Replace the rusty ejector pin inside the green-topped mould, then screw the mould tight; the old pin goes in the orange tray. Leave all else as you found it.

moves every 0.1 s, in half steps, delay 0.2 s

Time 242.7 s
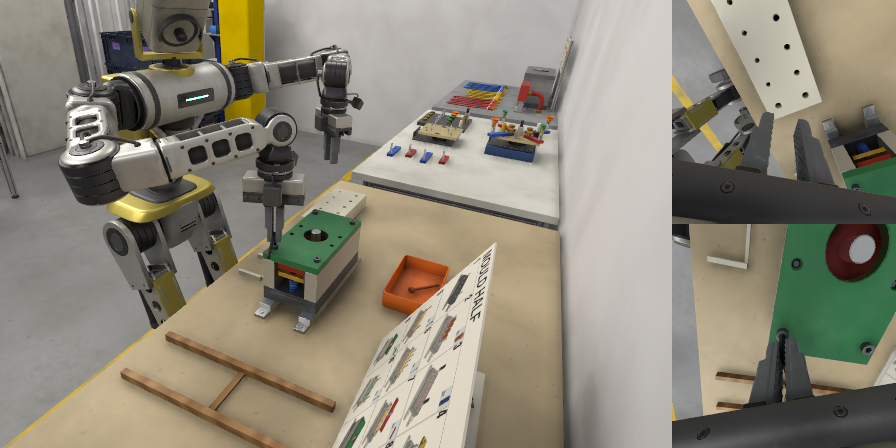C529 R476611429500600492600500499005e412570402 L501602518500600500550500413021e501551590

R532482528500518493500
R553488544498530489500
R568496558497538483500
R574500564494542481500
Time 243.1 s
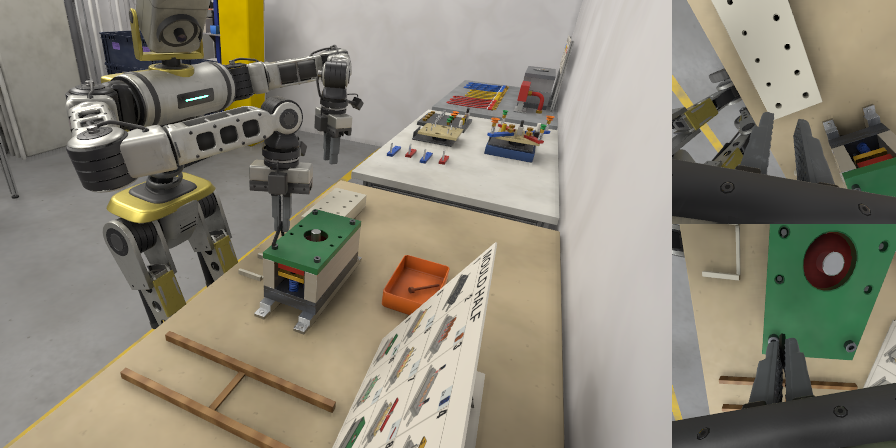C529 R480607433503600492599496489005e415565403 L501602518500600500550500413021e501551590

R575500563494544481500
R575500563492544482500
R573500562490542483500
R567500556491540484500
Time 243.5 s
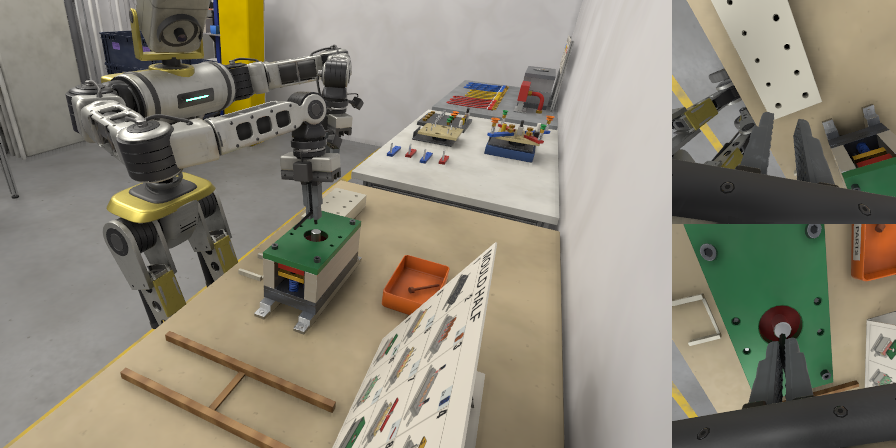C529 R496607446512598485589483459005e429564413 L501602518500600500550500413021e501551590

R557500548492534486500
R540500533492524491500
R522500518495514496500
R509498508499508498500
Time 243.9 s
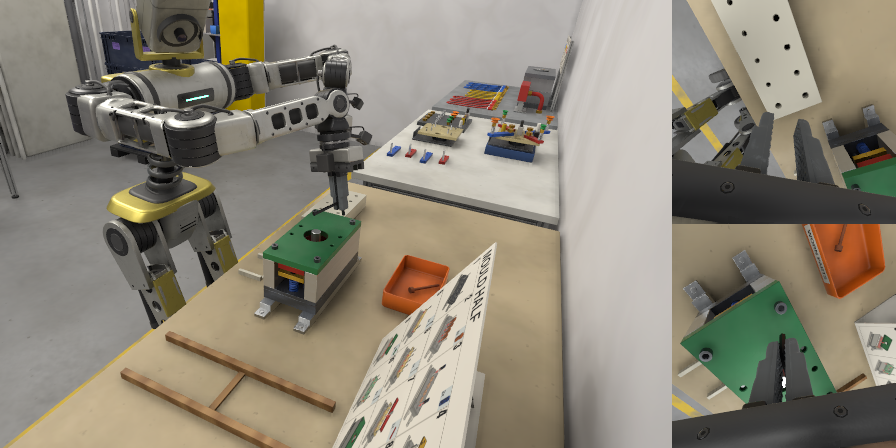C529 R509607458517595475573471438005e441563428 L501602518500600500550500413021e501551590

R504498502
R503500501
hold
hold
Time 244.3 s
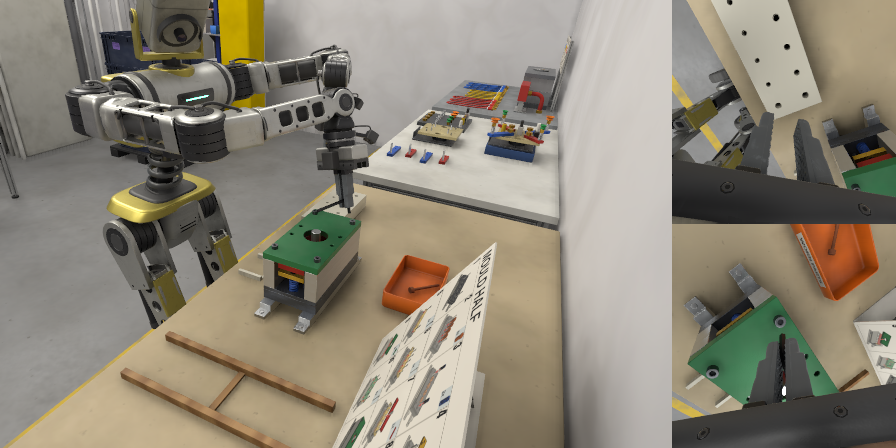C529 R511607460516595473569469434005e444562432 L501602518500600500549500413021e501551590

hold
R508510498502492496500
R515518498503484494500
R511518498502488496500
R503514501
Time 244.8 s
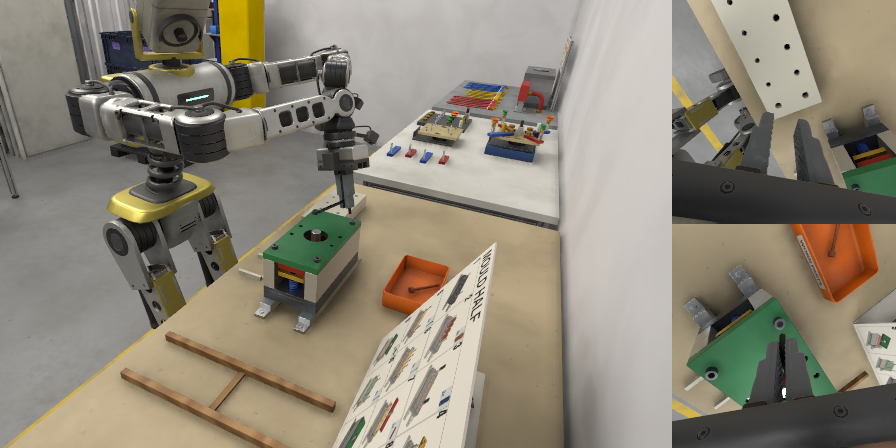C529 R512607460518595474570469436005e444563432 L501602518500600500550500413021e501551590

R498510501
R498508501
R498506501502500503500
R499504503507500508500
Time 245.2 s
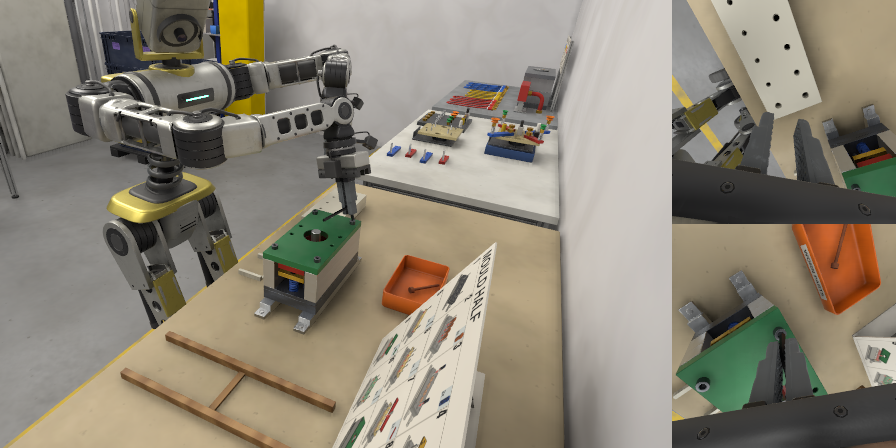C529 R513611460521595476573469439005e443564431 L501602518500600500550500413021e501551590

R498504501513500515500
R500504500519498521500
R500504500519494526500
R502504499519492526500
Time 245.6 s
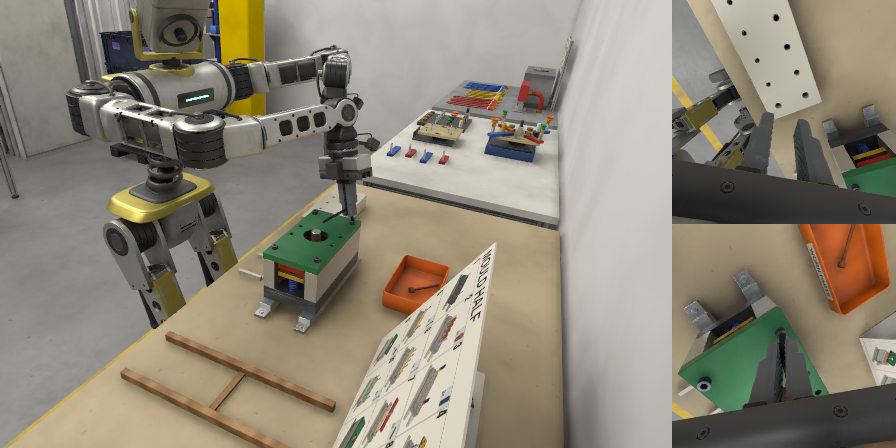C529 R513611460516597481574476438005e444565432 L501602518500600500550500413021e501551590

R502504499519502526500
R502506499517514522500
R500504500508504509500
R500502500499488498500
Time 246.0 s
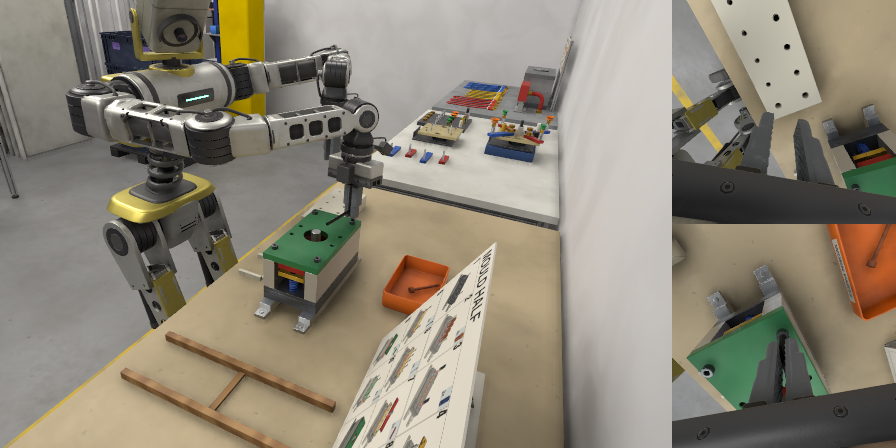C529 R514612459497600496578499437005e447565439 L501602518500600500550500413021e501551590

R498502501496494493500
R498500501494510494500
R498500501496512498500
hold
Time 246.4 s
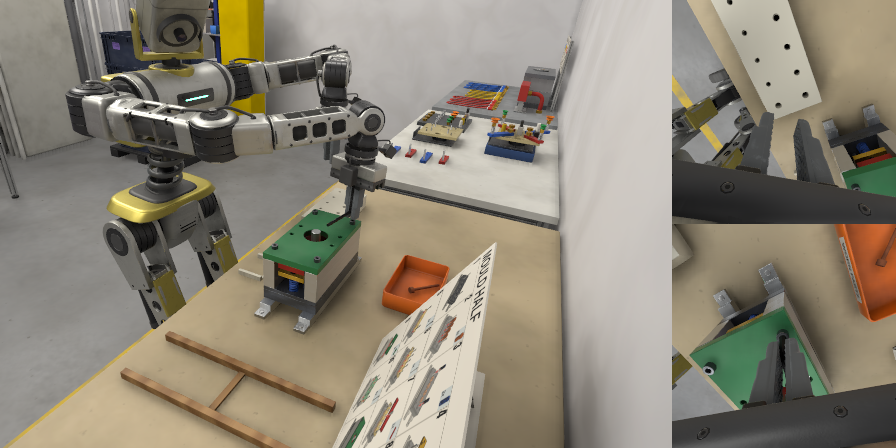C529 R514612459496600497578502438005e448565440 L501602518500600500549500413021e501551590

hold
hold
R500500500500500500515
R500500500500500500506
hold
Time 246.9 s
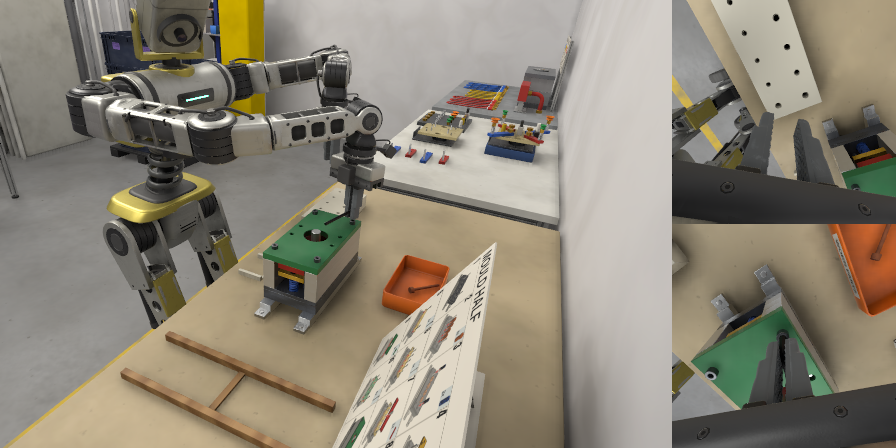C529 R514612459497600496575500433005e448565439 L501602518500600500550500413021e501551590

hold
R492500491502498499500
R479500475502494499500
R464500458502494496500
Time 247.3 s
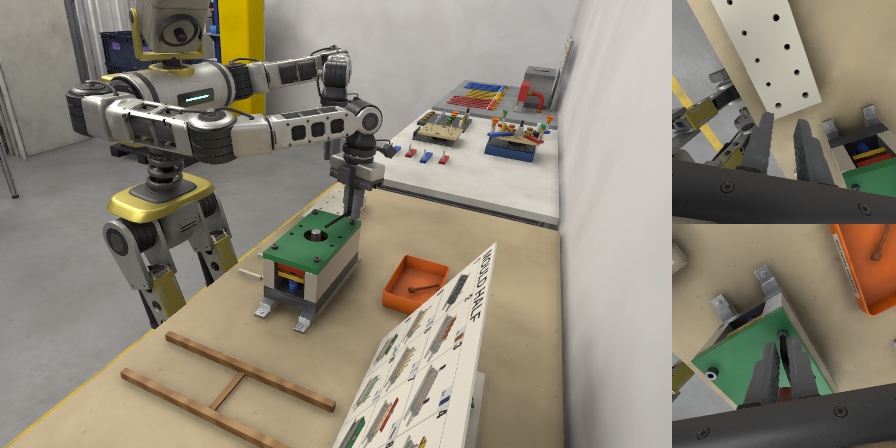C529 R514612459497600496575500433011e448565439 L501602518500600500550500413021e501551590

R454502448504496495500
R454504448505500497500
R465504460
R476504479507506496500
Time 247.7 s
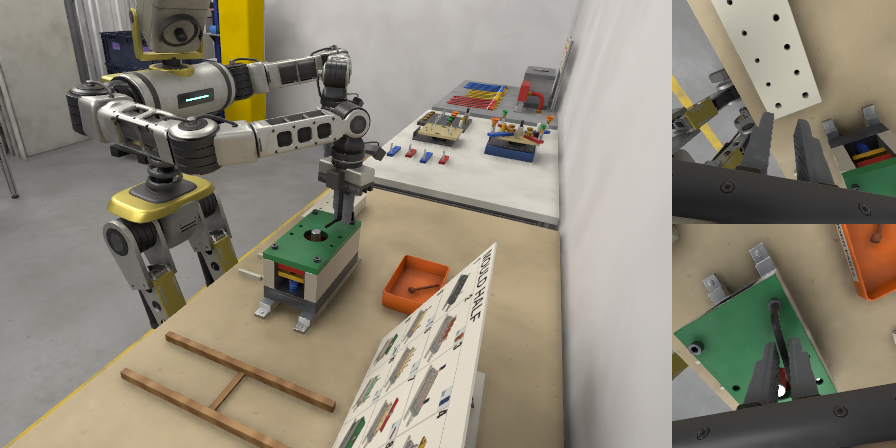C529 R507612451500600498577499436011e441567427 L501602518500600500550500413021e501551590

R481504499511518491500
R484498512508530493489
R481492520496538505500
R483492526493540511500
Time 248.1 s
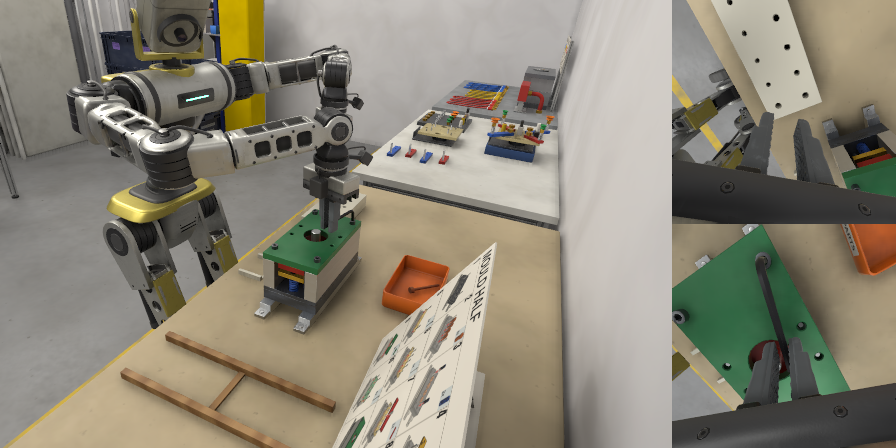C529 R502613446504600503573499431011e433569418 L501602518500600500550500413021e501551590

R483494531495542507500
R485494534499542503500
R487494537501542502500
R491494540503542501500
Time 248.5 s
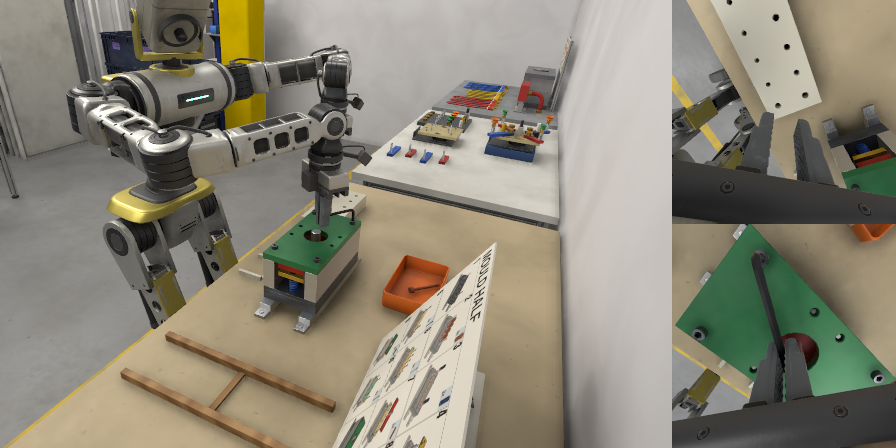C529 R498612450501600499550499414005e434569418 L501602518500600500550500413021e501551590

R492494542503544501500
R495494544502544499500
R498494545500542500500
R502494547503542501500
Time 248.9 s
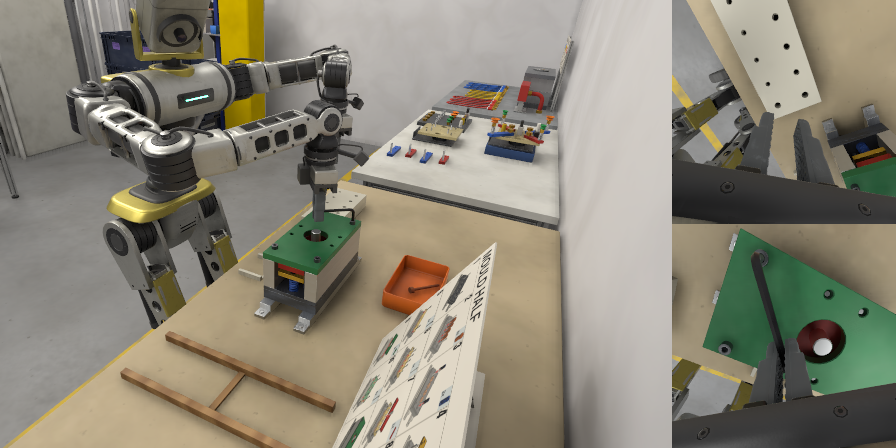C529 R496612456500600499521499402005e435570419 L501602517500600500549500413021e501551590

R506494550503544501500
R510494550502544499500
R514494549503542498500
R519494549503542498500
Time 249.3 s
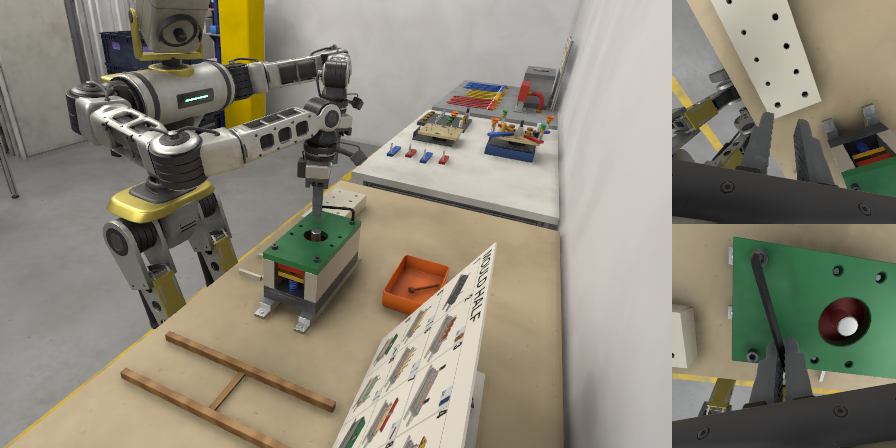C529 R495612462500600499490498400005e437570422 L501602517500600500549500413021e501551590

R524494551503542498500
R527494547503538498500
R526494541504530495500
R523494533504520495500
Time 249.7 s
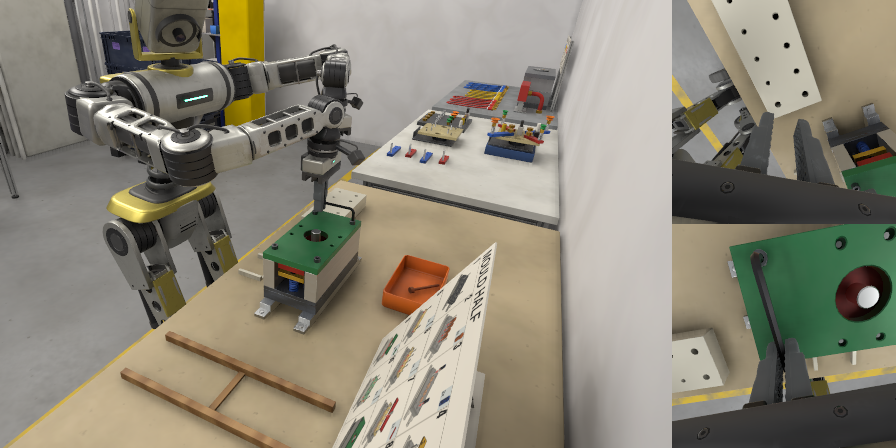C529 R497612468499600498460498408005e441570427 L501602517500600500549500413021e501551590

R520494527
hold
hold
R512494514504488495500
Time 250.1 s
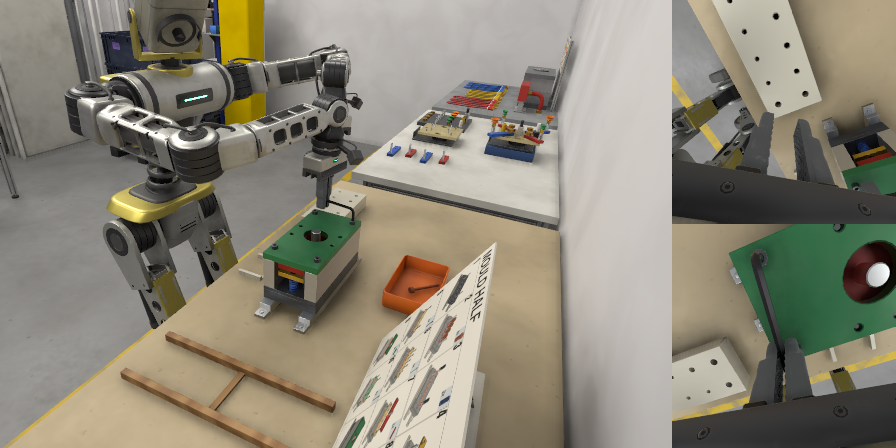C529 R498612471498600498447497415005e442570430 L501602517500600500549500413021e501551590

R506494503504478495514
R501494495502480496506
R496498486
R510504478500494500500e497490495
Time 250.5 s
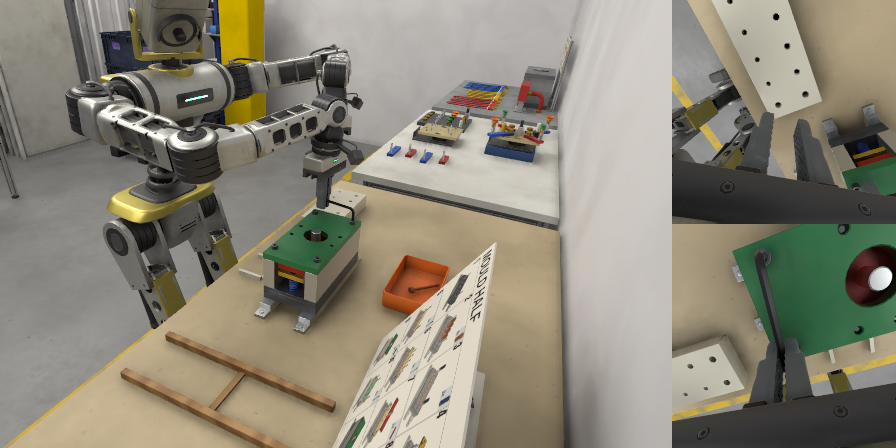C529 R498612471499600500452500412014e442570429 L501602518500600500550500413021e501551590

R532506472e508486509 L499500498
R555504471500498500500e516484523
R565500472
R552496475
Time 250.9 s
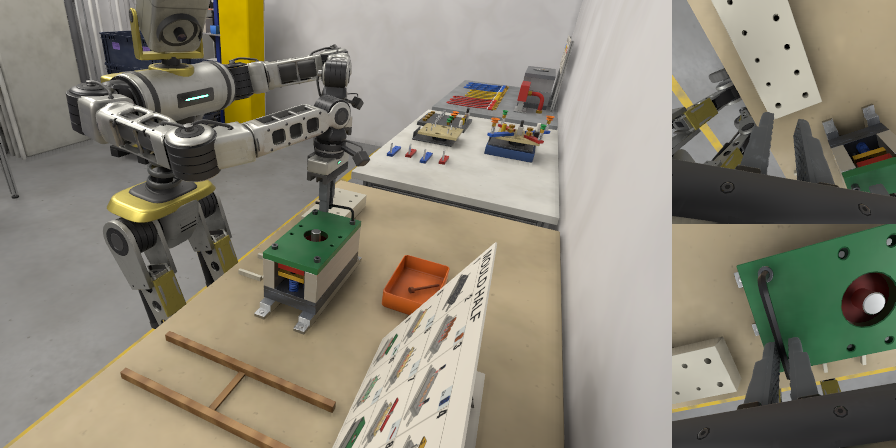C529 R501612467500600500457499410011e442568428 L501602518500600500550500413021e501551590

R536498482
R520498491
R510500497499498498489
R503500498
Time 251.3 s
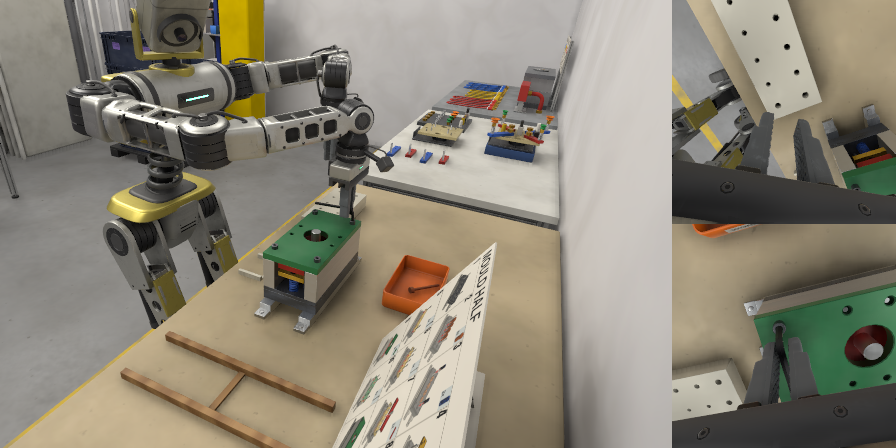C529 R512612462499600500458500409011e446566435 L501602518500600500550500413021e501551590

R502500499500500500500
hold
L501500502
R502496499504500507500
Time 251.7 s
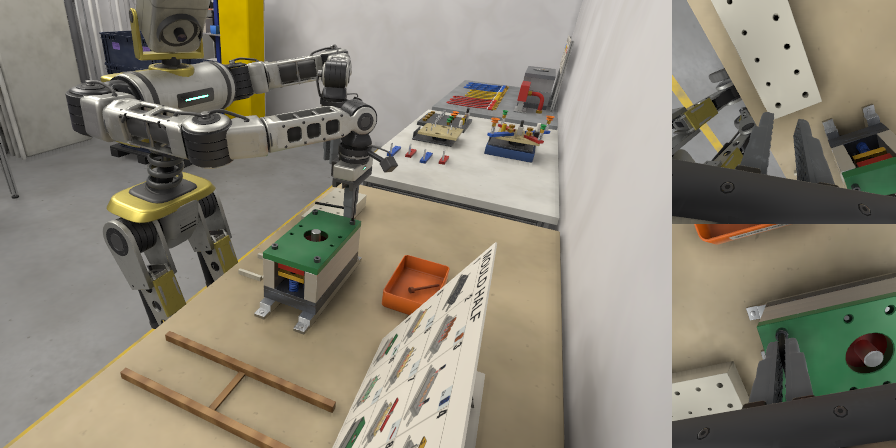C529 R513612461500600500458500409005e446565436 L501602518500600500550500413021e501551590

R503490498506500515500
R502480499504500511500
R498472501499496503500
R482476505494476501500
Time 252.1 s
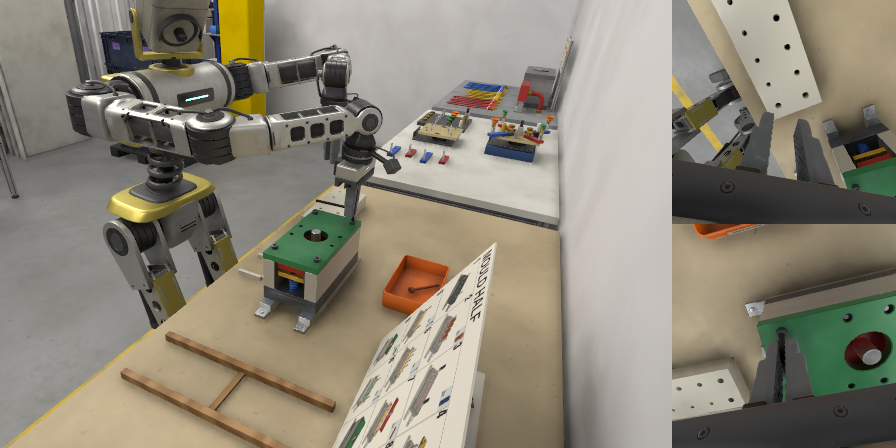C529 R513611461494600503458500409005e448564440 L501602518500600500550500413021e501551590

R466486508490452503500
R452494514483428503500
R444496516478412501500e482476464
R440500520477406500500
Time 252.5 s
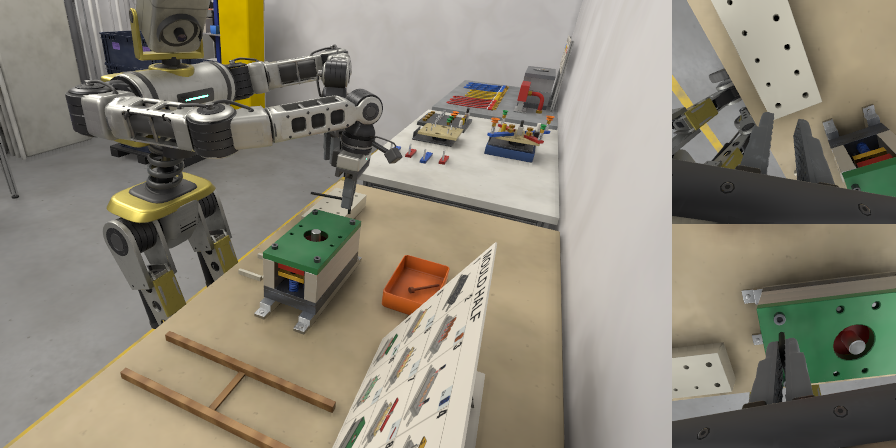C529 R510607462492600498475496403005e447562439 L501602518500600500549500413021e501551590

R442500519480406498500
R446502519483412494500
R454500520483420491500
R468500516489440493500
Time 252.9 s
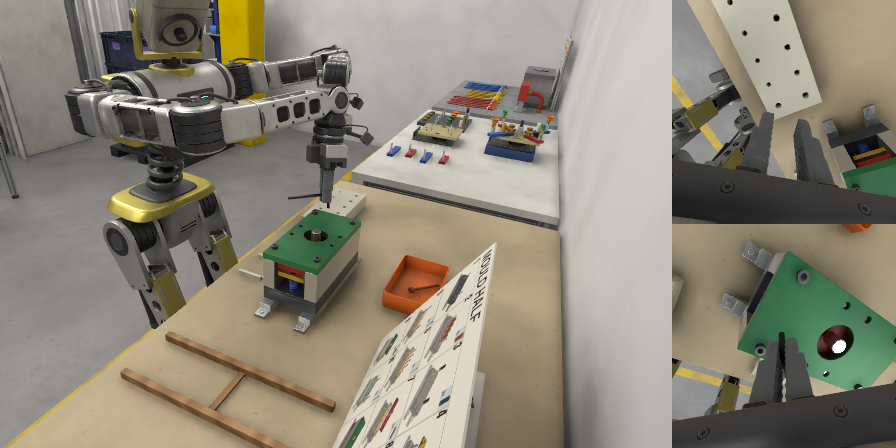C529 R498607466502598478541479411005e443558430 L501602518500600500550500413021e501551590

R481500511495464496500
R491500505499484498500
hold
hold
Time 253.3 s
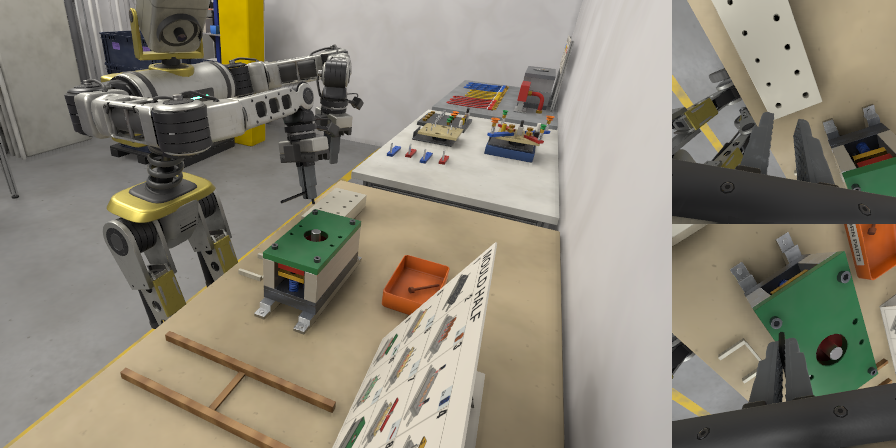C529 R490607469519595474574469440005e438557424 L501602518500600500550500413021e501551590

R509510499497498502500
R516518500492494502500
R512520500
R503514501
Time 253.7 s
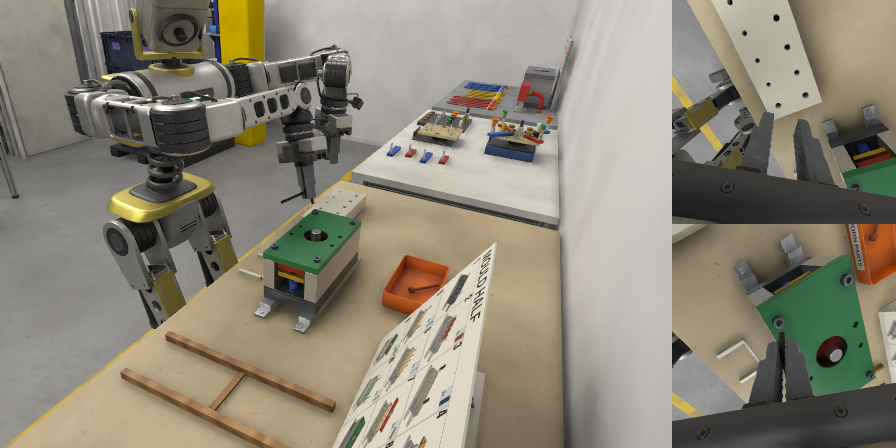C529 R491607469519595474576469443005e438557424 L501602518500600500550500413021e501551590

R498510501500500500500
R498508501
R499506503502500503500
R498502501505500509500
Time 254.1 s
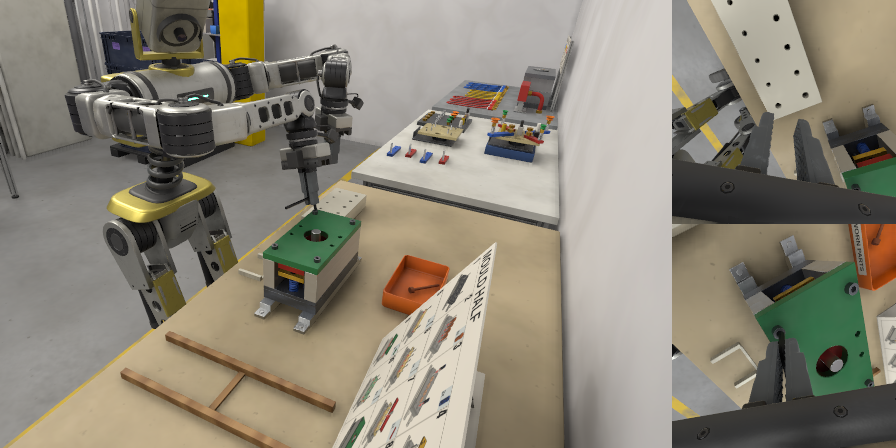C529 R492611469519594472577468445005e440558426 L501602518500600500549500413021e501551590

R500502500512500516500
R500502500516500523500
R502504499518494527500
R502506499518490527500
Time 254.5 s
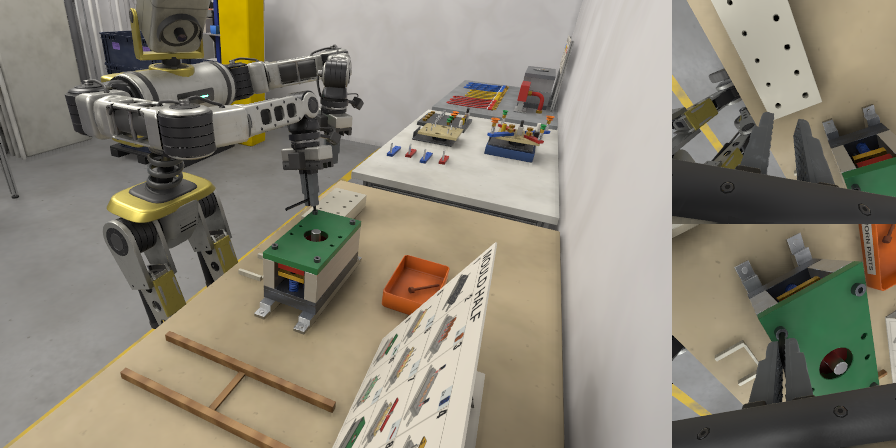C529 R492611469513596476579475444005e440559426 L501602518500600500550500413021e501551590

R502506499518504524500
R502504499516516521500
R502502499508502509500
R500504500499486498500
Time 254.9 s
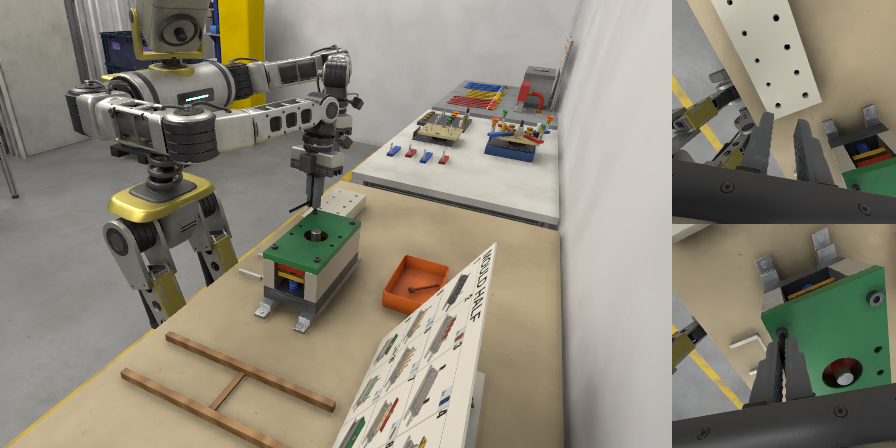C529 R493612469495599489582498443005e441561427 L501602518500600500550500413021e501551590

R500502500494496494500
R498502501494512494500
R500502500495512496500
R500502500
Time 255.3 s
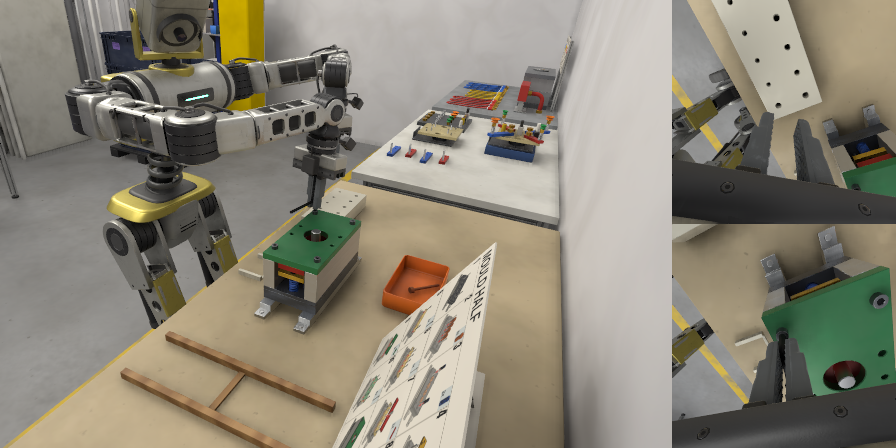C529 R493612469492599491582501443005e441562428 L501602518500600500550500413021e501551590

hold
hold
R500502500500500500514
R500502500500500500506
hold
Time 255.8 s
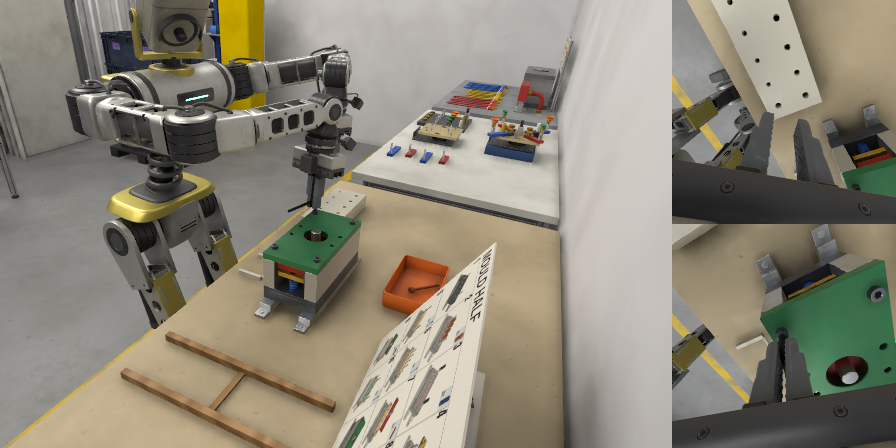C529 R493612469494599490580499439005e441562428 L501602518500600500550500413021e501551590

hold
R495498491501498497500
R482498476504496495500
R469498458509494495500
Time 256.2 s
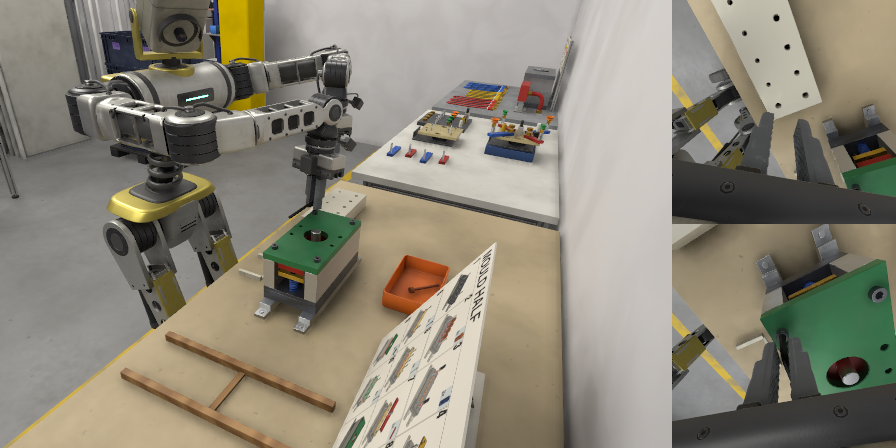C529 R493612469494599490580499440011e441562428 L501602518500600500550500413021e501551590

R458502443511496496500 L499500498
R461504444510500494500
R469504458509500495500
R476504479510506494500
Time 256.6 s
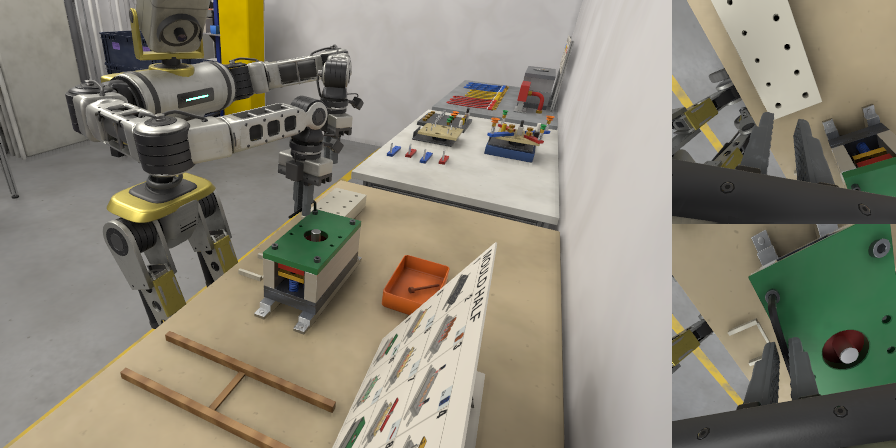C529 R486612459498600496581499442011e433563417 L501602518500600500549500413021e501551590

R480504498513520490500
R481500511509532495489
R480494521497538506500
R479492528493542511500
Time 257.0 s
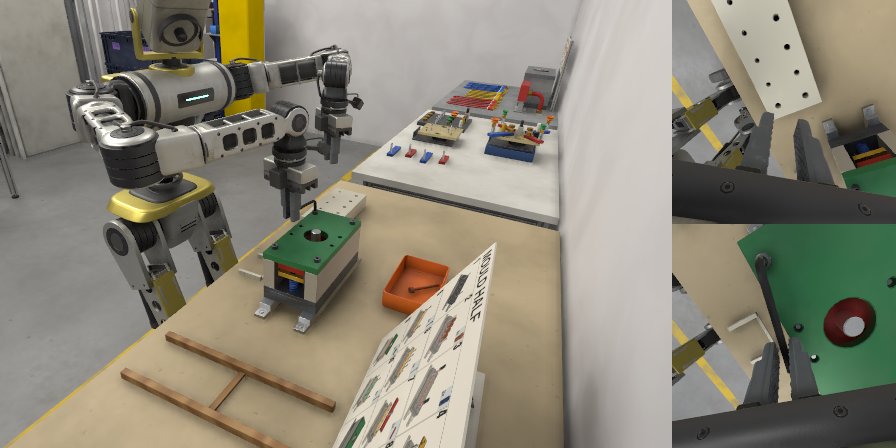C529 R481613455504600504575499434011e423565409 L501602518500600500550500413021e501551590

R480494530495544507500
R482496533499544503500
R484496537500544500500
R486496540500544500500
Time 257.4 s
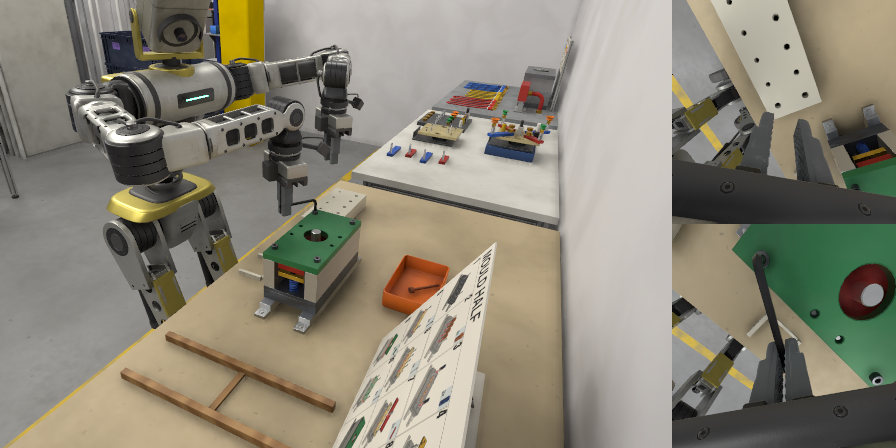C529 R477612460500600500552500414005e425564410 L501602518500600500550500413021e501551590

R490496543501544502500
R494496545503544501500
R497496548503544501500
R500494548503542501500
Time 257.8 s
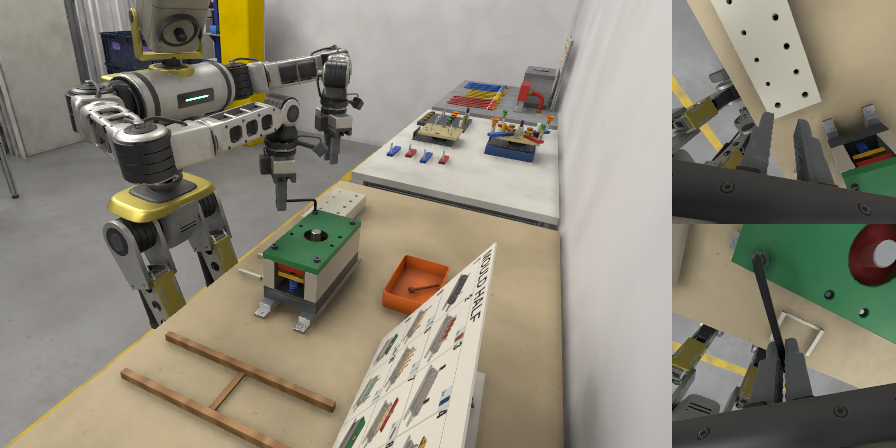C529 R474612466500600499521499402005e427564412 L501602517500600500549500413021e501551590

R506494550503542501500
R509494552504544500500
R514494552503544498500
R516494548503538498500
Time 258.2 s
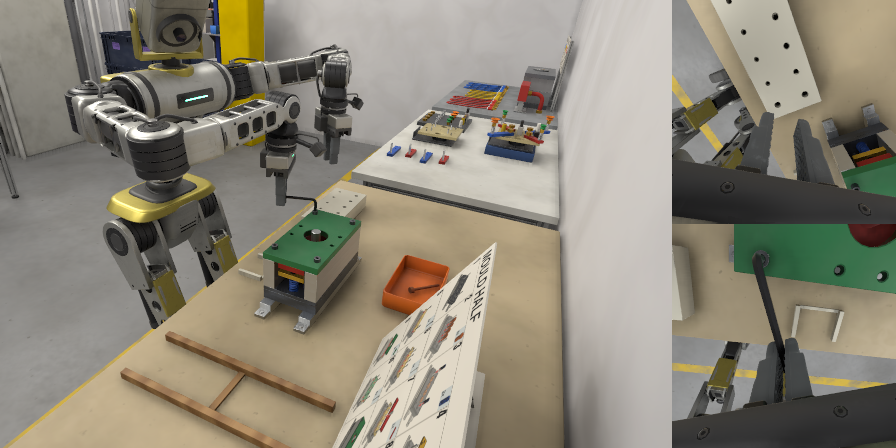C529 R474612472499600498489498401005e431564415 L501602517500600500549500413021e501551590

R518494543503530498500
R516494537503518498500
hold
R512494525505500497500
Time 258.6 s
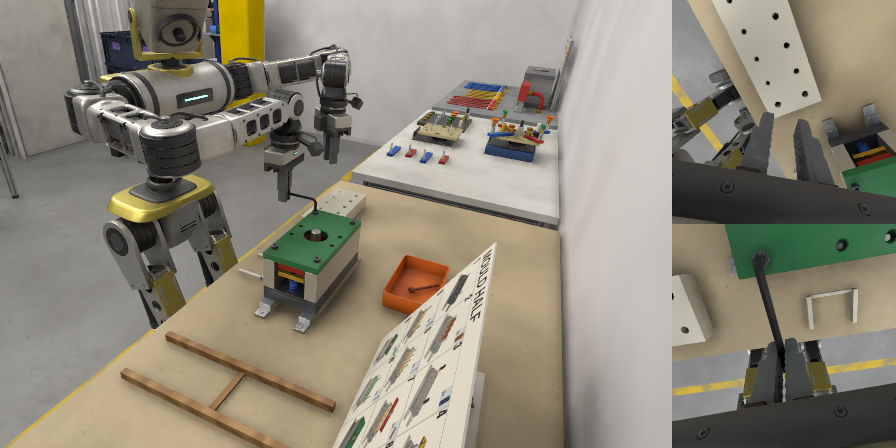C529 R475612477499600498463498407005e435564419 L501602517500600500549500413021e501551590

hold
hold
R509494516505490497500
R506494506505482497515
R501494497502484496506
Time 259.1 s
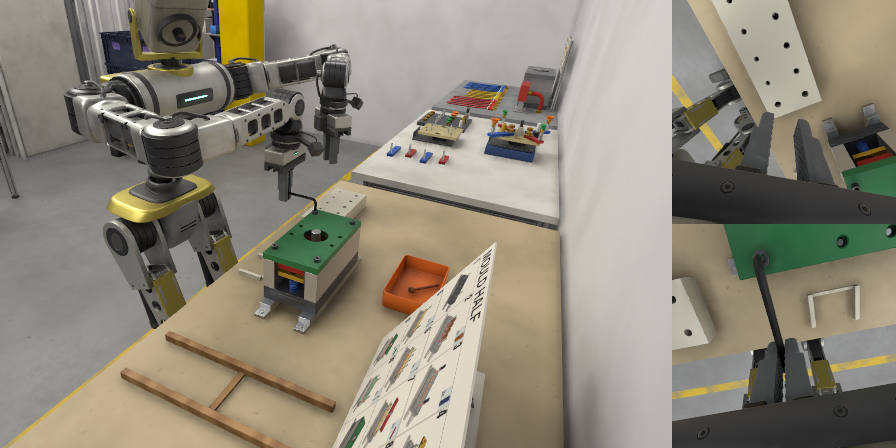C529 R475612478498600498462498408005e436564420 L501602517500600500549500413021e501551590

R499498487
R514504480500494500500
R536508479 L499500498
R558504481500496500500
